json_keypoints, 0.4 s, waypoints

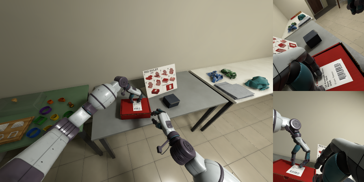R 501 -121 958, 63 34 -70, 75 -5 66, 16, tips 21 40 153, 30 75 155, 6 76 155. L 715 8 885, -1 4 -100, -23 97 4, 28, tips 21 -33 153, 30 -81 154, 6 -82 154. Base. Head 0 42. Camera 154 0 1519, 74 0 -67, 0 -100 0
{"right": {"points": [425.8, -162.1, 1041.5, 488.0, -120.1, 946.2, 514.8, -122.0, 969.5], "thumb": [21.4, 39.8, 153.4], "index": [30.2, 75.5, 155.0], "middle": [6.2, 76.1, 154.7]}, "left": {"points": [716.3, 3.5, 1005.3, 709.6, 31.8, 886.4, 720.9, -14.9, 884.4], "thumb": [21.3, -33.0, 152.9], "index": [29.7, -80.5, 153.8], "middle": [5.9, -82.4, 153.7]}, "base": [0.0, 0.0, 0.000], "head": [-0.002, 0.735]}

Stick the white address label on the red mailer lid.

{"right": {"points": [426.4, -162.5, 1041.4, 488.4, -120.5, 945.9, 515.6, -122.4, 969.6], "thumb": [21.3, 39.5, 153.6], "index": [30.2, 74.8, 154.5], "middle": [6.3, 76.2, 154.8]}, "left": {"points": [717.1, -3.0, 1002.3, 709.6, 27.9, 883.6, 722.0, -23.3, 881.2], "thumb": [21.4, -32.9, 152.9], "index": [30.6, -86.6, 155.6], "middle": [4.9, -85.6, 155.8]}, "base": [0.0, 0.1, 0.000]}
